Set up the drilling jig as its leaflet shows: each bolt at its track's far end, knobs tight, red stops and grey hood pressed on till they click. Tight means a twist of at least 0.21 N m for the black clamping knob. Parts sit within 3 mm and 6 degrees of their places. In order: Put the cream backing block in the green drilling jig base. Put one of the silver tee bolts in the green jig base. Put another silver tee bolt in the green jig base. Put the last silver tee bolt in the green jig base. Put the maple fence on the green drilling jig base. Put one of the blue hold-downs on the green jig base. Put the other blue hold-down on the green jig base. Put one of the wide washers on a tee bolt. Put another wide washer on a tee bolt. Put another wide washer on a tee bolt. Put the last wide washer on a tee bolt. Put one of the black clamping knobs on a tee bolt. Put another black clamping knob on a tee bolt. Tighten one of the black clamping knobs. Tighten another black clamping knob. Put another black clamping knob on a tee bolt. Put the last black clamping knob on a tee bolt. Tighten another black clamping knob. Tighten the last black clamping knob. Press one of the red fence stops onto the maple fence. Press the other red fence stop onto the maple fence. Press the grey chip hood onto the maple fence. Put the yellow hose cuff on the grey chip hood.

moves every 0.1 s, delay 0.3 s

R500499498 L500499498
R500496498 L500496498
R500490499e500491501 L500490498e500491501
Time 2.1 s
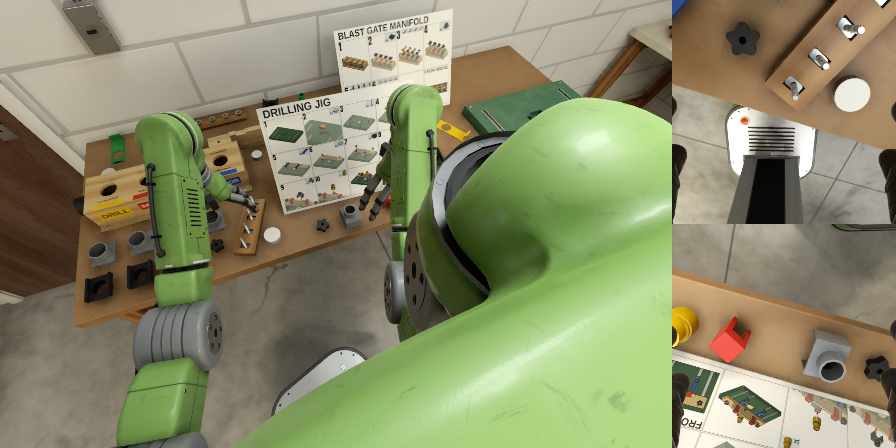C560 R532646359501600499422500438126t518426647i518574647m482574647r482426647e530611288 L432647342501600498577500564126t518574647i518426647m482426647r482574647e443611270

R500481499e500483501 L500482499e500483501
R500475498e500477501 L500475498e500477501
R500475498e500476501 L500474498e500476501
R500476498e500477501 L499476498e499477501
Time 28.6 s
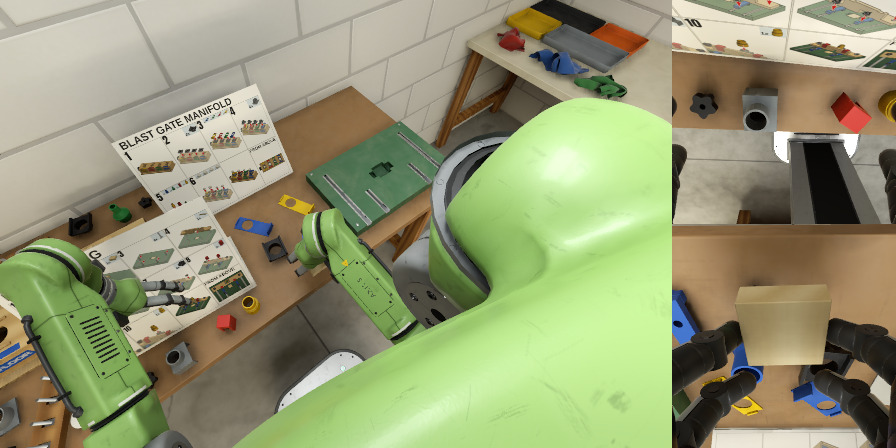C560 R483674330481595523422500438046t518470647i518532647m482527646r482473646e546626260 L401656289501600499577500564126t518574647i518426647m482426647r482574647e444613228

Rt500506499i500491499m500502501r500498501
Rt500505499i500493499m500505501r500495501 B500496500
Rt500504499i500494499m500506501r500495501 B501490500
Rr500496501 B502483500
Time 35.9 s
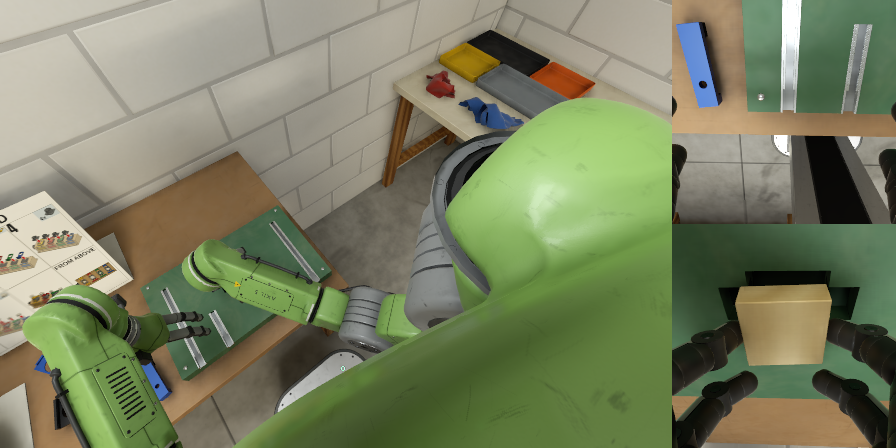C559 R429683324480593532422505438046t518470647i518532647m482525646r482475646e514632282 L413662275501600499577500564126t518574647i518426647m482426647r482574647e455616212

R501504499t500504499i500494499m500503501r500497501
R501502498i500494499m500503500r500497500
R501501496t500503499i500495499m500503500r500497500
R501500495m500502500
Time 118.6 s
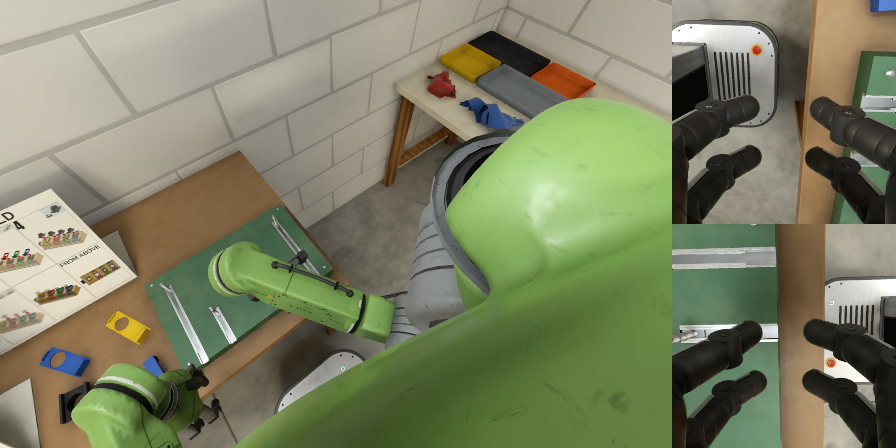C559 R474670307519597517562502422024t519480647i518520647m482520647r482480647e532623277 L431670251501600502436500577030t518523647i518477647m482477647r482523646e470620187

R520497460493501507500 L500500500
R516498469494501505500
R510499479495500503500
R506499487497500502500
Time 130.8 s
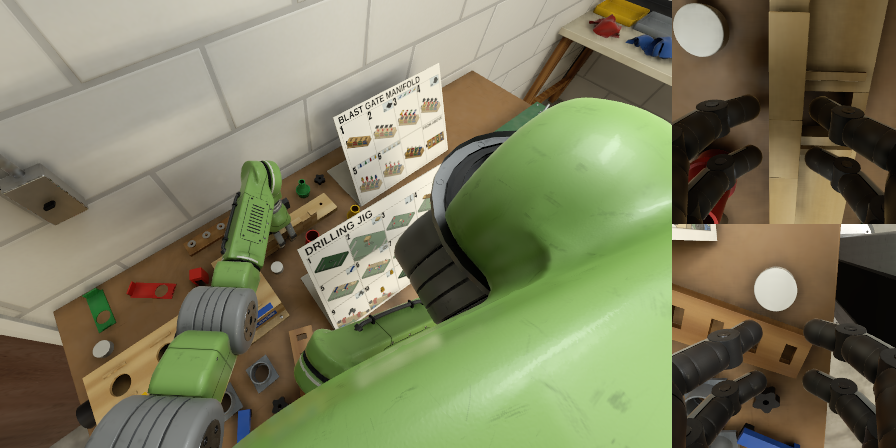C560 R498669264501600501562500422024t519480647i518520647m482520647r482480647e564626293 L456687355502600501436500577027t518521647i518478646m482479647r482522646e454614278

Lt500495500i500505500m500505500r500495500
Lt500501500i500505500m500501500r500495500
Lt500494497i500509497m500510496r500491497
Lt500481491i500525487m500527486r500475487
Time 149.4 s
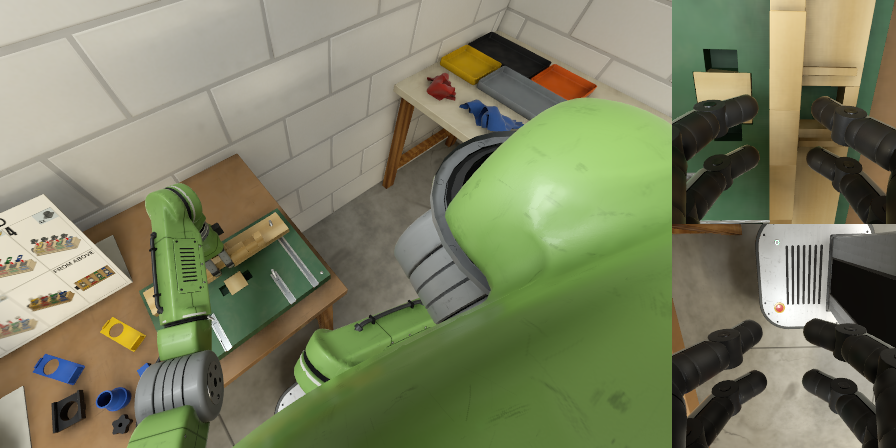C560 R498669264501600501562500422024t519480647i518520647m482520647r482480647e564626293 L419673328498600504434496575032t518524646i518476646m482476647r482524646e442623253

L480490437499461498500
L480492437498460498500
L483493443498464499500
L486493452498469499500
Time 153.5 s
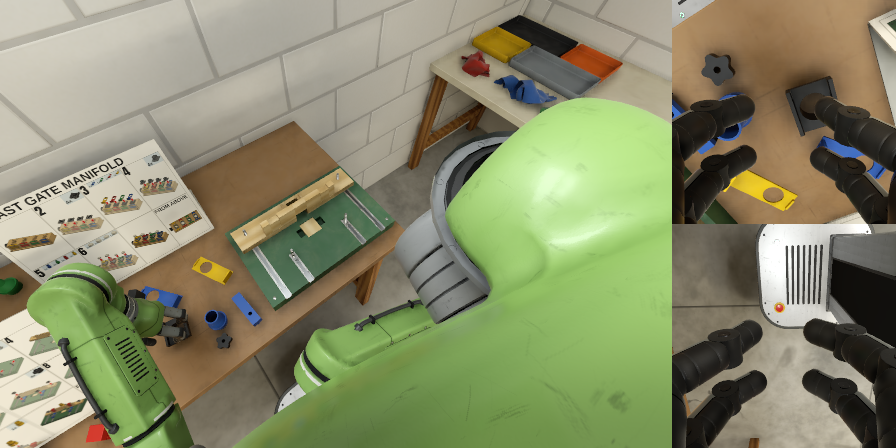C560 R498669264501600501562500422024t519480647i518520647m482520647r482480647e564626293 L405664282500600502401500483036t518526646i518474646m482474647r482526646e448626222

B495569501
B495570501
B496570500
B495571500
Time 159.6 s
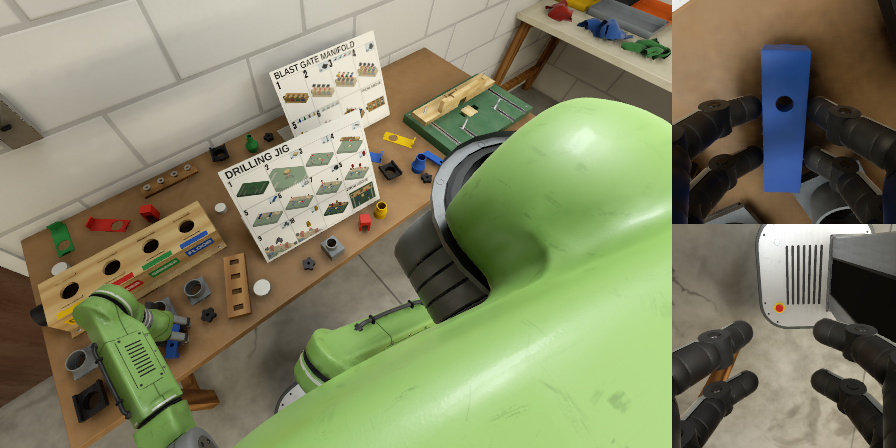C560 R498669264501600501562500422036t519474647i518526647m482526647r482474647e564626293 L393697285500600502401500485023t518519647i518480647m482480647r482520647e443636227

Li500523490m500523490
hold
hold
L500489499
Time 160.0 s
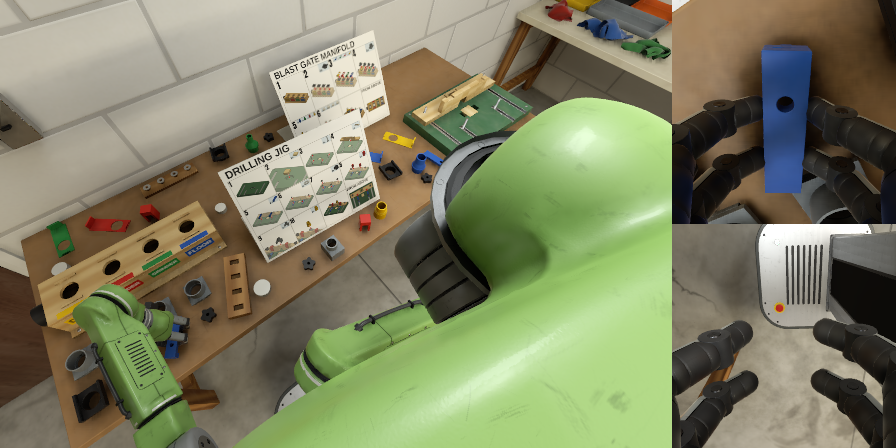C560 R498669264501600501562500422036t519474647i518526647m482526647r482474647e564626293 L393697285500600502401500485020t518518646i518482646m482482646r482519646e443636227

L500477500
L500463501
L502456499500498500500
L512458492500489500500
L524467483499479500500
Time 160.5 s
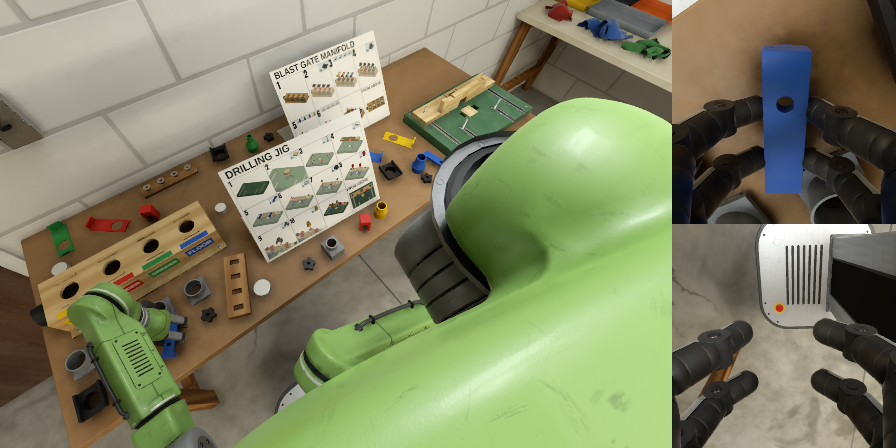C560 R498669264501600501562500422036t519474647i518526647m482526647r482474647e564626293 L393693285500600502401500485020t518518646i518482646m482482646r482519646e443636227

L533480477499471499500
L535490475500469499500
L528496478500474499500
L519499485499482499500
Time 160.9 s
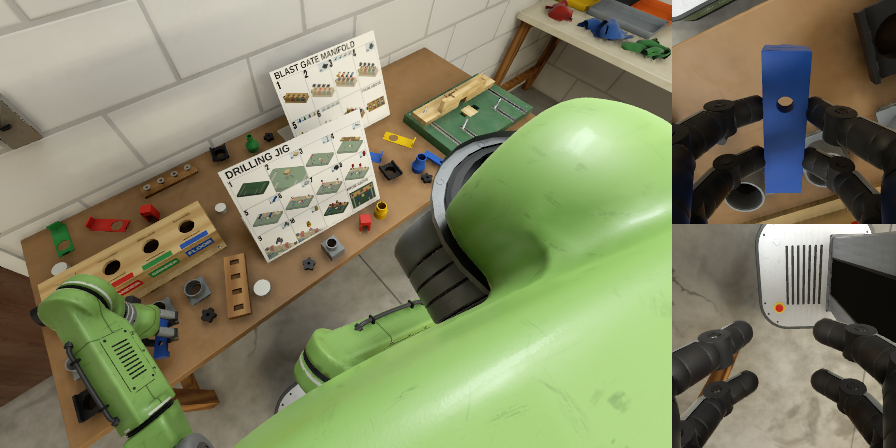C560 R498669264501600501562500422036t519474647i518526647m482526647r482474647e564626293 L400675281499600502406500465020t518518646i518482646m482482646r482519646e448632221

L510500492499491499500
hold
hold
hold
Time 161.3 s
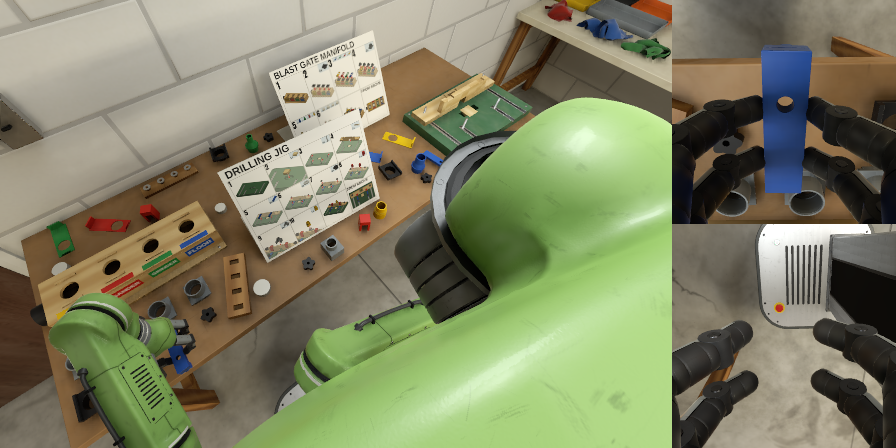C559 R498669264501600501562500422036t519474647i518526647m482526647r482474647e564626293 L409673274498600502422500438020t518518646i518482646m482482646r482519646e453633215

hold
B500498500
B501493500
B501487500
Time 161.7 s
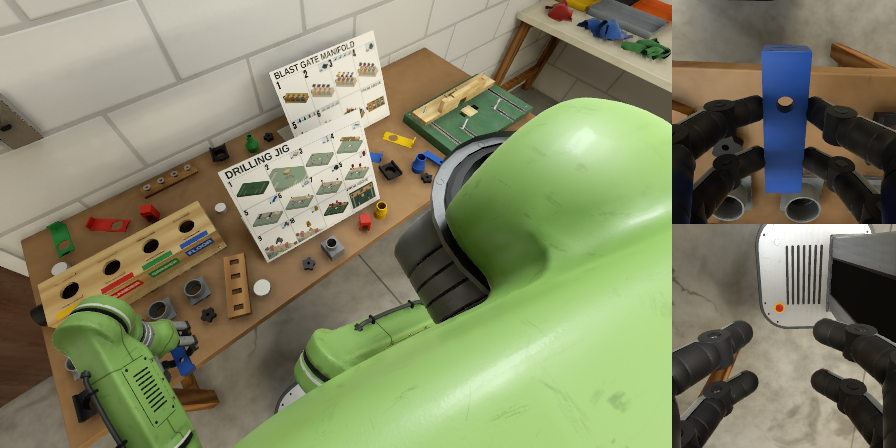C560 R498669264501600501562500422036t519474647i518526647m482526647r482474647e564626293 L410674273499600502423500436020t518518646i518482646m482482646r482519646e454633214

B502482500
B502477500
B502471500
B503466500
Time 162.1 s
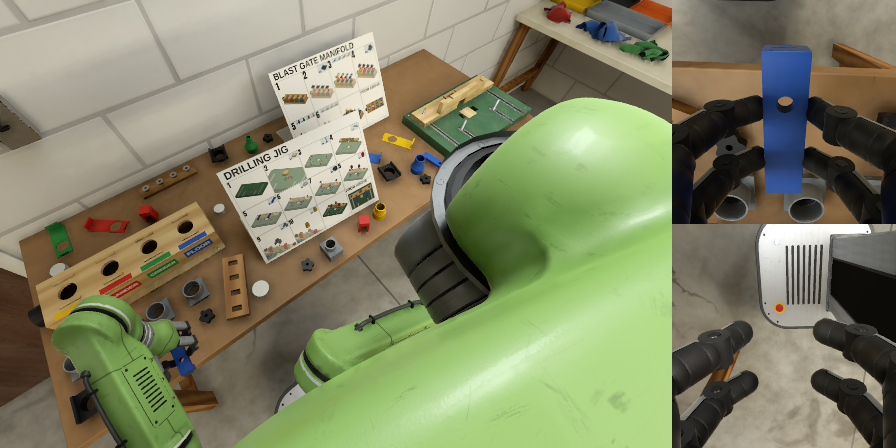C559 R498669265501600501562500422036t519474647i518526647m482526647r482474647e565626294 L411674273499600502423501436020t518518646i518482646m482482646r482519646e455633215

B504462500
B504458500
B504454501
B504450501
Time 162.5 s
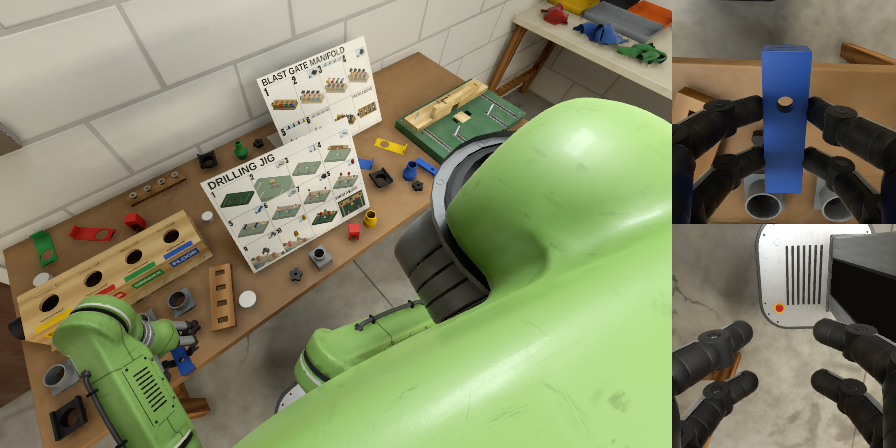C559 R498669264501600501562500422036t519474647i518526647m482526647r482474647e565626294 L411674273499600502423500436020t518518646i518482646m482482646r482519646e454633214

B505447500
B505443500
B505440500
B505437501
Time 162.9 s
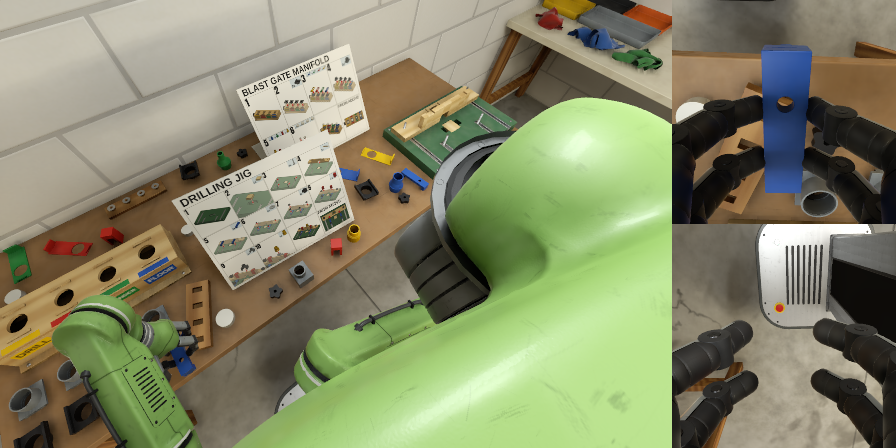C559 R498669264501600501562500422036t519474647i518526647m482526647r482474647e565626294 L411674273499600502423501436020t518518646i518482646m482482646r482519646e454633214

B506436500
B506434500
B506433500
Li500521491 B506432501
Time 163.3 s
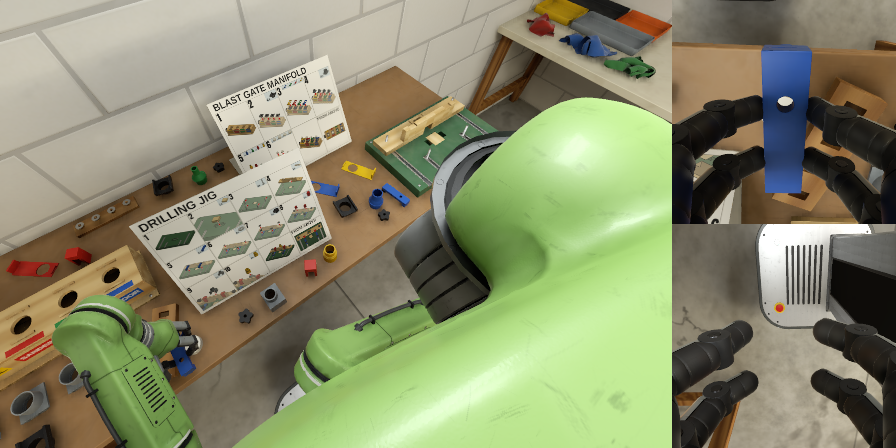C559 R498669264501600501562500422036t519474647i518526647m482526647r482474647e564626293 L411674273499600502423500436020t518518646i518482646m482482646r482519646e454633214

B506432501
B506432500
B506432500
B506433500
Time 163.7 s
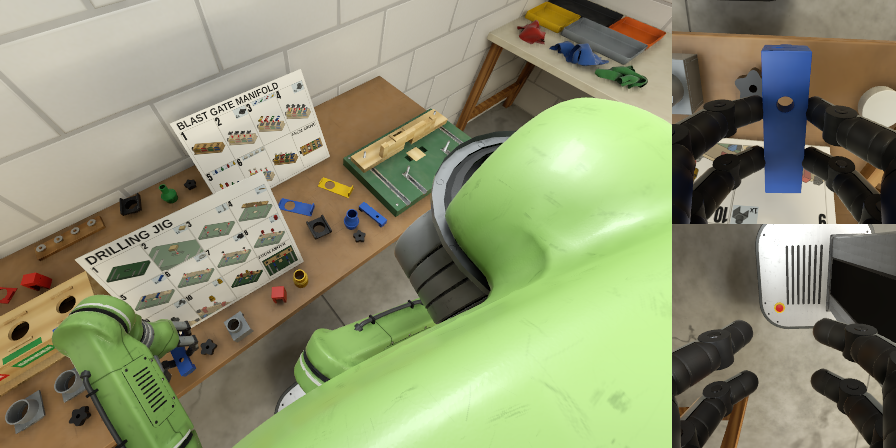C559 R498669264501600501562500422036t519474647i518526647m482526647r482474647e564626293 L410674273499600502423500436020t518518646i518482646m482482646r482519646e454633214

B506434501
B506436500
B506439500
B505442500
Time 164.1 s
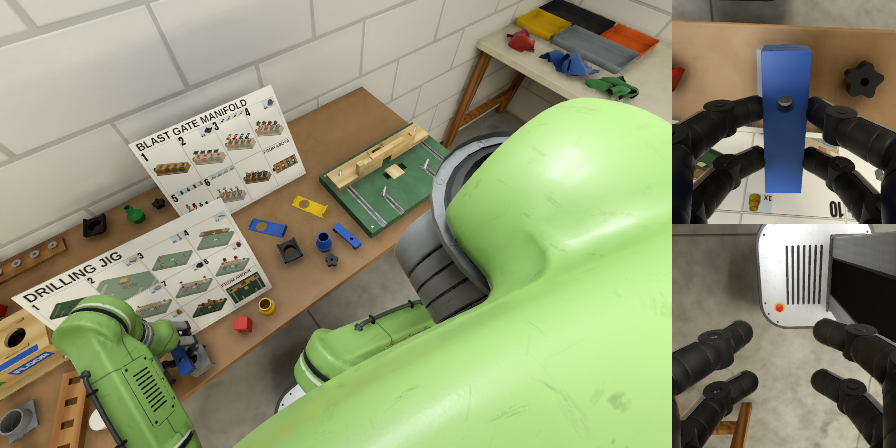C560 R498669264501600501562500422036t519474647i518526647m482526647r482474647e564626293 L410674273499600502423500436020t518518646i518482646m482482646r482519646e454633214

B505444501
B505447501
B504450500
B504454500
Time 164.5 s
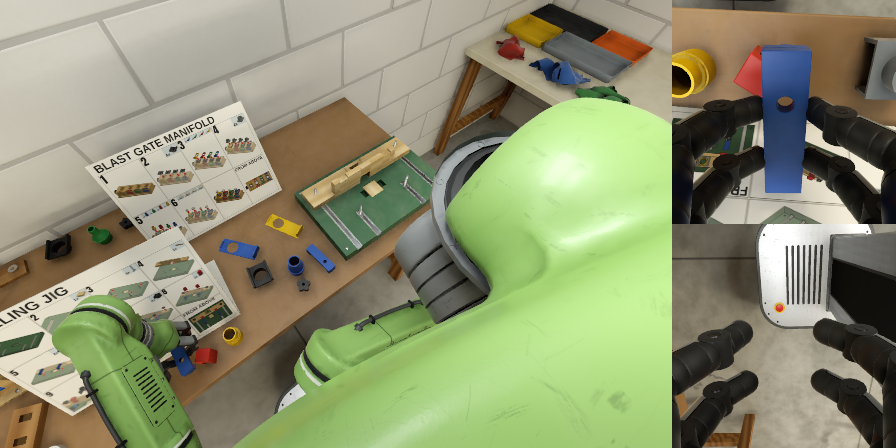C560 R498669264501600501562500422036t519474647i518526647m482526647r482474647e566626295 L410674273499600502423500436020t518518646i518482646m482482646r482519646e456633215

B504459500
B503464500
B503468500
B503473500
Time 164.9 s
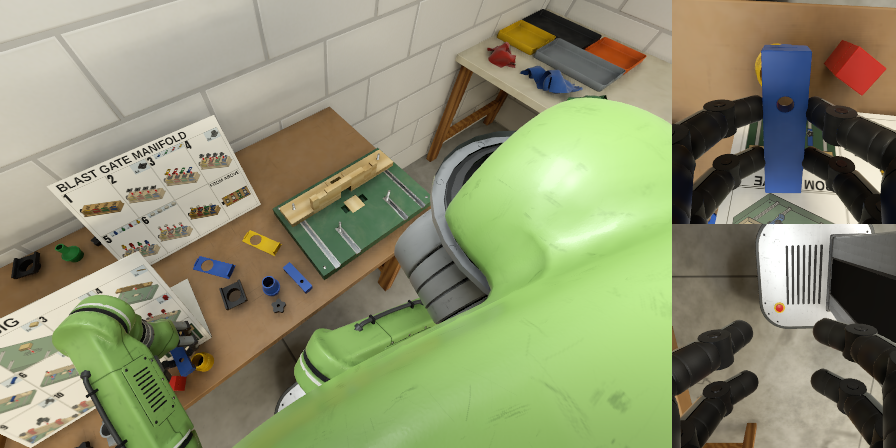C560 R498669264501600501562500422036t519474647i518526647m482526647r482474647e564626293 L410674273499600502423500436020t518518646i518482646m482482646r482519646e453633214

B502478500
L499500499 B501483500
B501488500
B501494500
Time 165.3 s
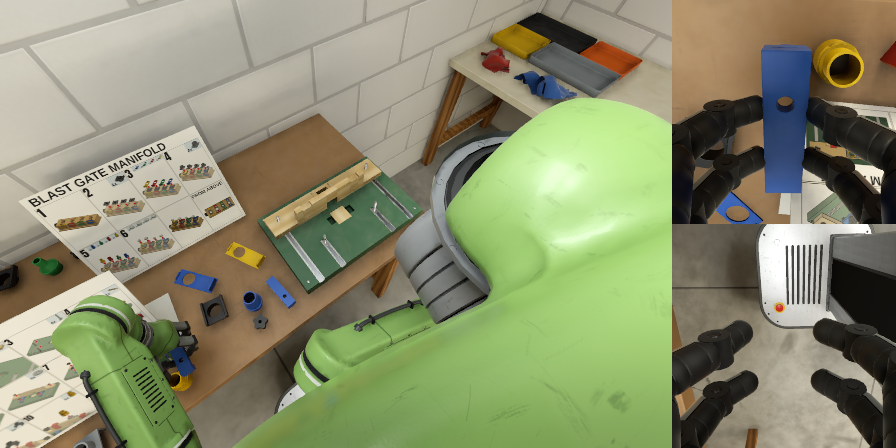C560 R497669264501600501562500422036t519474647i518526647m482526647r482474647e563626293 L410673273499600502423500436020t518518646i518482646m482482646r482519646e453633213

hold
hold
R489501510500511500500
R479503524500523500500
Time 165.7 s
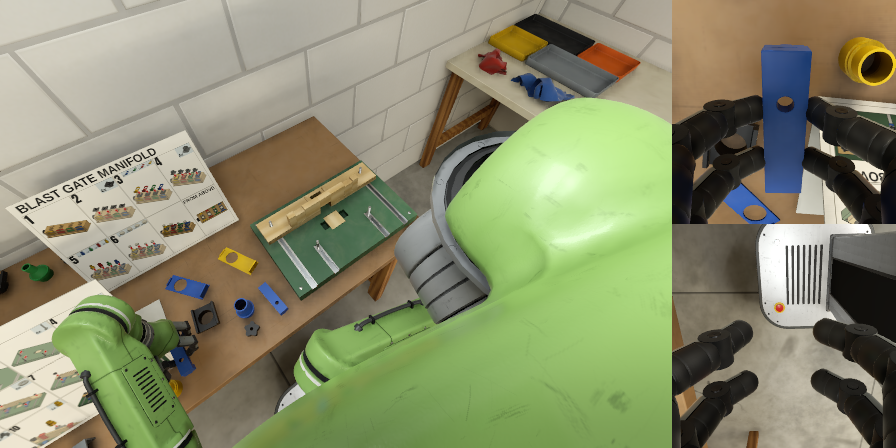C560 R497669264501600501562500422036t519474647i518526647m482526647r482474647e563626292 L410673273499600502423500436020t518518646i518482646m482482646r482519646e453633213

R470505534500532500500
R464506540500538500500
R461507544501542500500
R461507545501543500500
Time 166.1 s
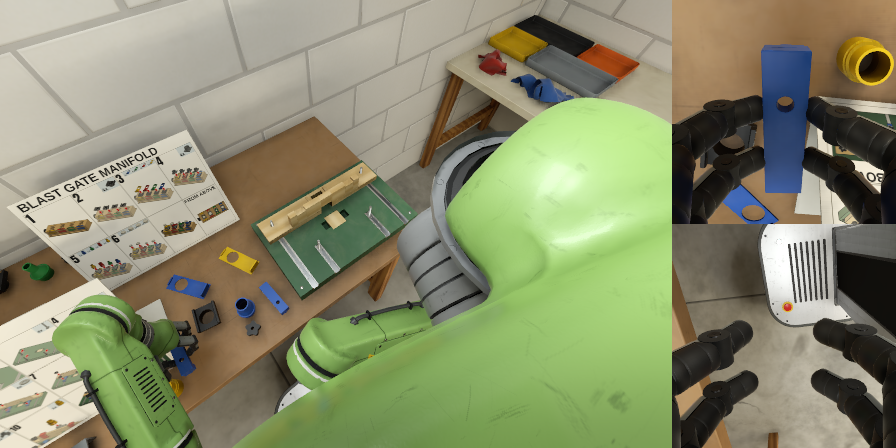C559 R494670269501600500549500413036t519474647i518526647m482526647r482474647e564628287 L411674273499600502423500436020t518518646i518482646m482482646r482519646e454633214

R461506545501543500500
R461505546501542500500
R462508545501542500500
R466513542501540500500
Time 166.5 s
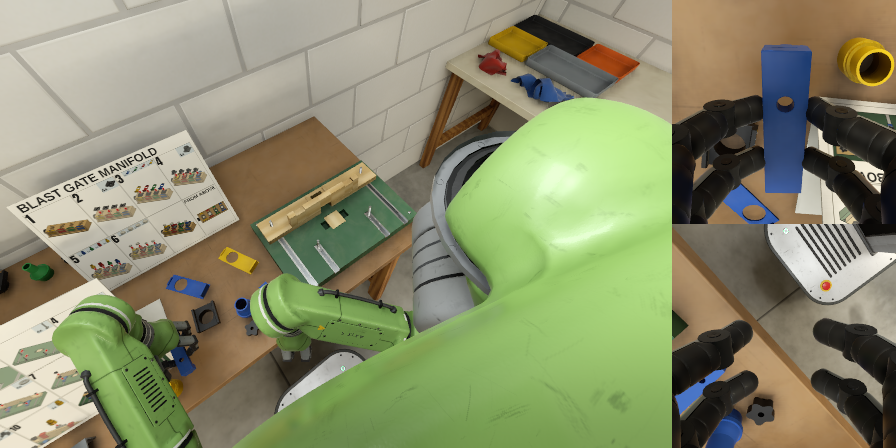C559 R478673285502600499493499400036t519474647i518526647m482526647r482474647e549633275 L410674273499600502423500436020t518518646i518482646m482482646r482519646e454633214

R476525528501527501500
R488534513502513501500
R497531503501505501500
R501521499
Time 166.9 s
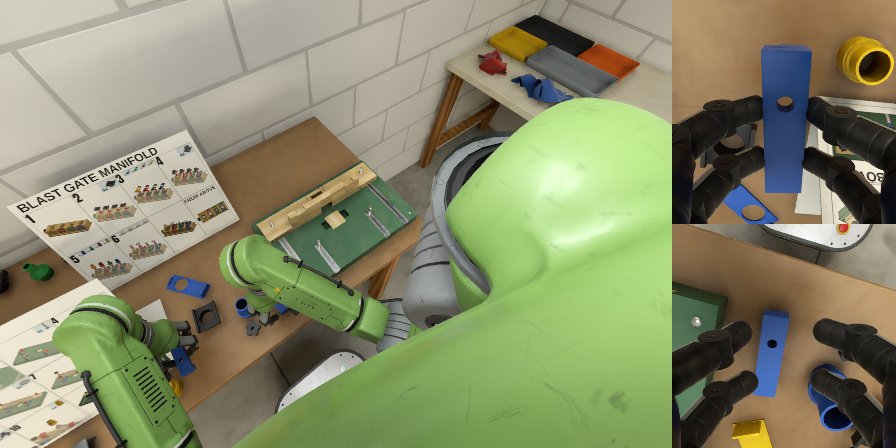C560 R461678304502600498434499425036t519474647i518526647m482526647r482474647e527639279 L411674273499600502423500436020t518518646i518482646m482482646r482519646e454633214

R502511499
R502504499
hold
hold
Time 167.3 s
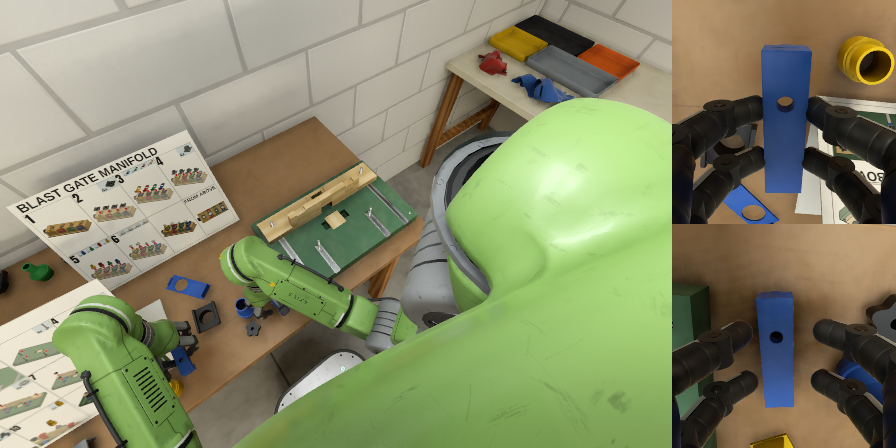C560 R459689306501600498428500430036t519474647i518526647m482526647r482474647e527641279 L411674273499600502423500436020t518518646i518482646m482482646r482519646e454633214

hold
hold
hold
R502500500
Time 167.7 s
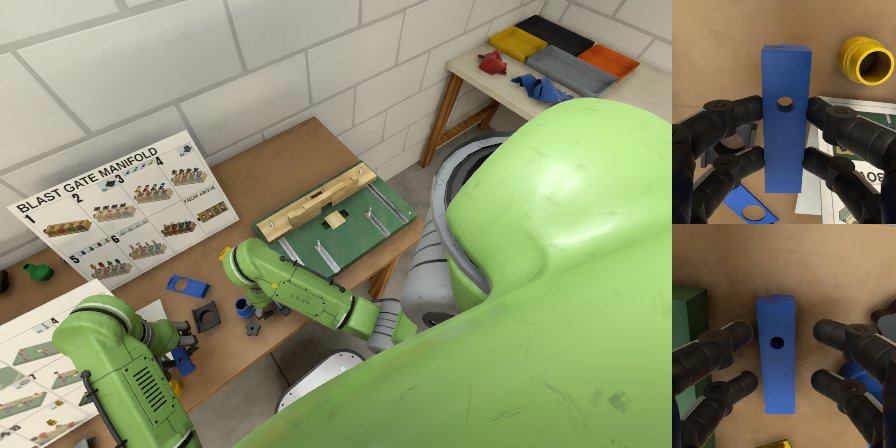C559 R459690306501600498429499430036t519474647i518526647m482526647r482474647e527641278 L411674273499600502423500436020t518518646i518482646m482482646r482519646e454633214

hold
hold
R501499499
hold
R501501499
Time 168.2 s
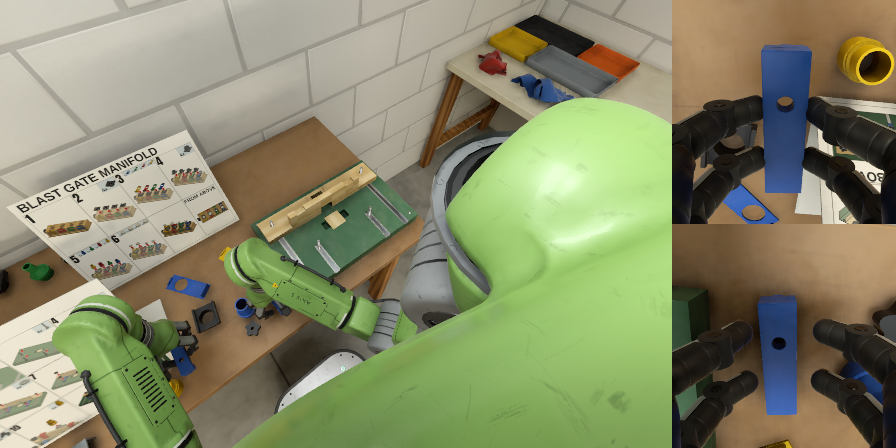C560 R459691306501600498429499430036t519474647i518526647m482526647r482474647e528641278 L411674273499600502423500436020t518518646i518482646m482482646r482519646e454633214

R502508500501500500500
R504514502
R504513501
R502509500
R501504500
hold
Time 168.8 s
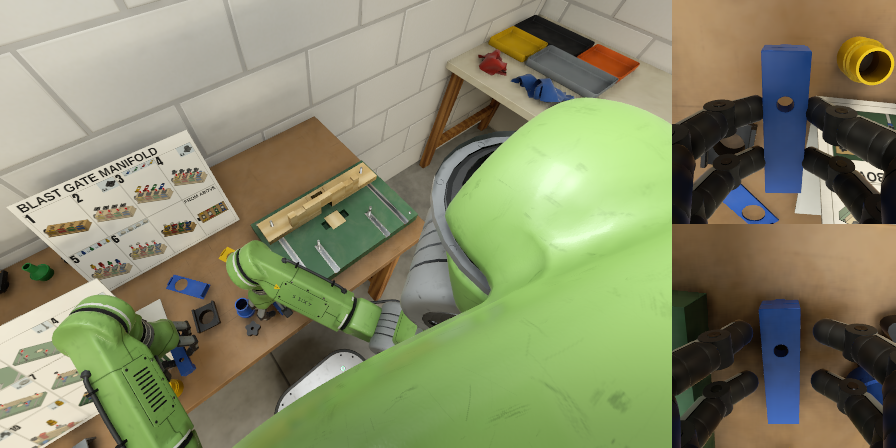C559 R460694306501600499429500430036t519474647i518526647m482526647r482474647e529642278 L411674273499600502423500436020t518518646i518482646m482482646r482519646e454633214

hold
Rt500504500i500496500m500497500r500503500
Rt500509500i500491500m500491500r500509500
Rt500503499i500497499m500497499r500503499
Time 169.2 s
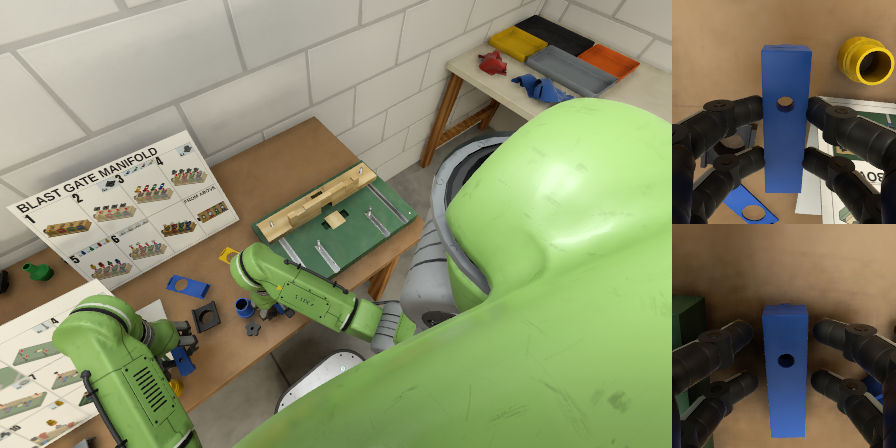C560 R460696307501600499429500430036t519474647i518526647m482526647r482474647e529642278 L411674273499600502423500436020t518518646i518482646m482482646r482519646e454633214

Rt500508497i500488496m500489496r500512496
Rt500514495i500480493m500480493r500519493
Rt500518493i500475490m500475490r500525490
hold
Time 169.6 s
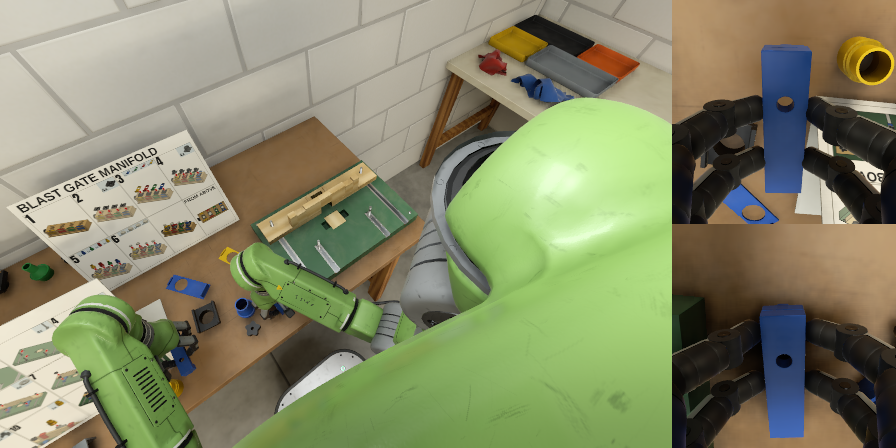C559 R460696307501600499429500430024t519480646i518520646m482520646r482480646e529642278 L411674273499600502423500436020t518518646i518482646m482482646r482519646e454633214

hold
R501489499
R501478499
R502466500
R504459502
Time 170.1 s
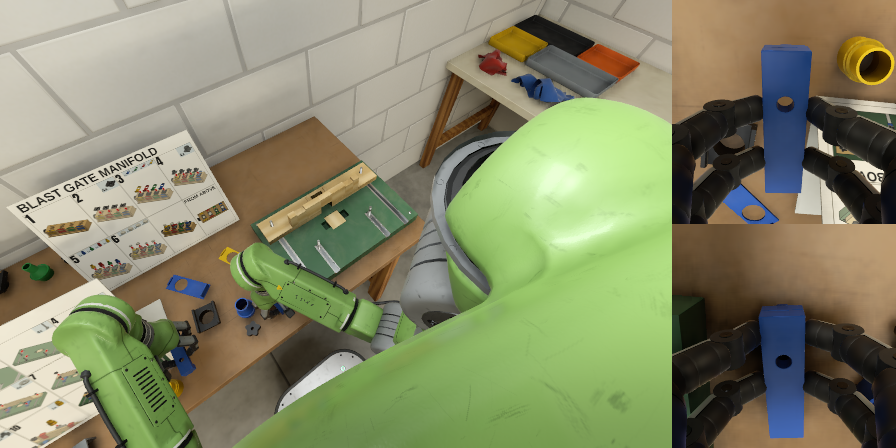C560 R460696307501600499429500430020t519482646i518518646m482518646r482482646e529642278 L411674273499600502423500436020t518518646i518482646m482482646r482519646e454633214

R511459510500501500500
R522467520500503500500e503486499
R535479531500504499500e509485495
R543490538500505499500
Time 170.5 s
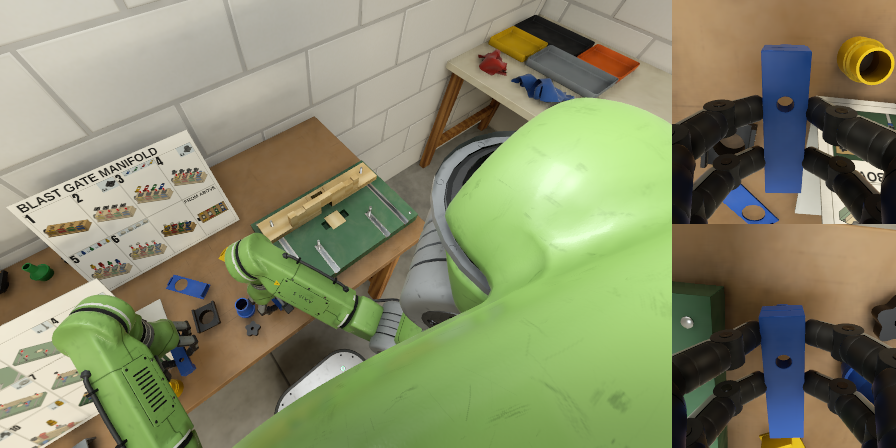C559 R461681307500600499429500430020t519482646i518518646m482518646r482482646e528639278 L411674273499600502423500436020t518518646i518482646m482482646r482519646e454633214

R541497536500505499500
R534498531501504499500
R525498522501503499500
R516499514501502499500
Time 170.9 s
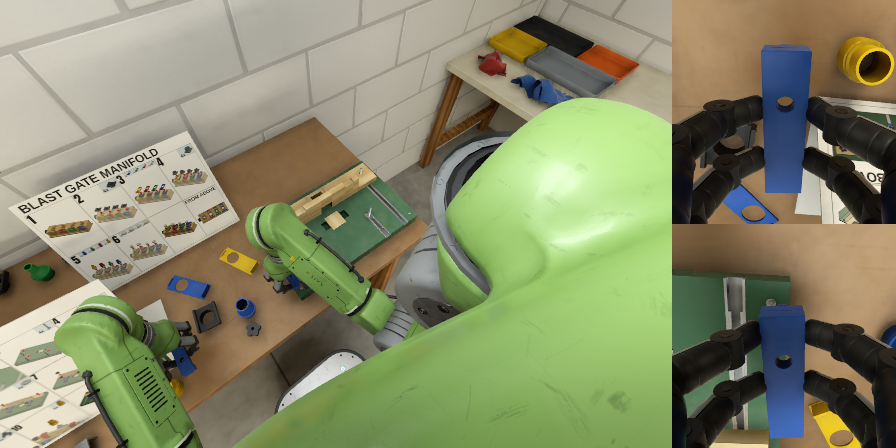C559 R473675319500600499425499434020t519482646i518518646m482518646r482482646e531636277 L411675273499600502423500436020t518518646i518482646m482482646r482519646e454633214

R508499506
hold
hold
Lt500484493i500520492m500521491r500477490
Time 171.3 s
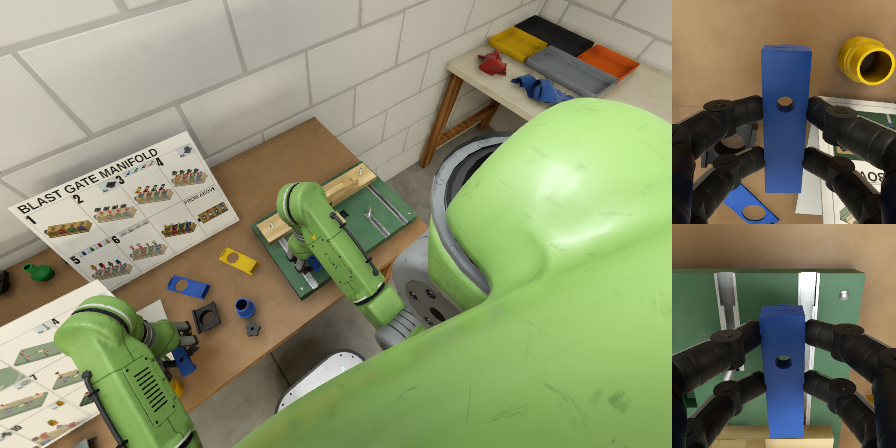C560 R484674329500600499422499437020t519482646i518518646m482518646r482482646e531635276 L410674273499600502423500436020t518518646i518482646m482482646r482519646e454633214

B500499500
B500494500
B499486500
B499476499
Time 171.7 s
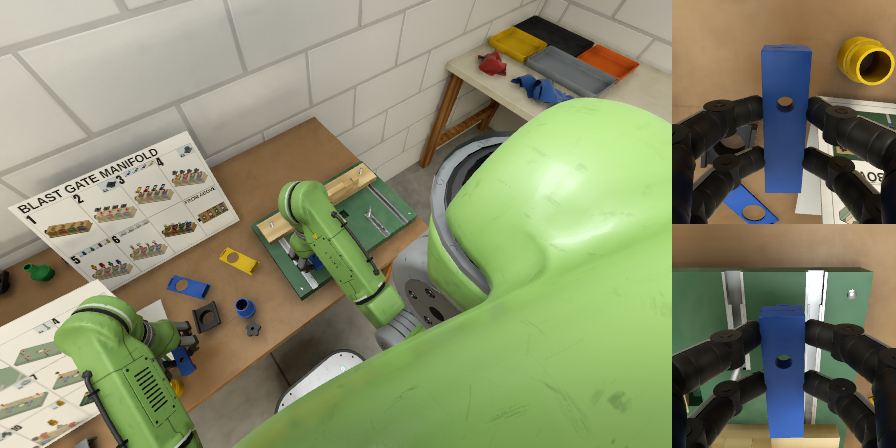C560 R484674330501600499422500437020t519482646i518518646m482518646r482482646e531635276 L411674273499600502423500436020t518518646i518482646m482482646r482518646e454633214

B499466499
B498457499
B498450498
R503500501 B498445498
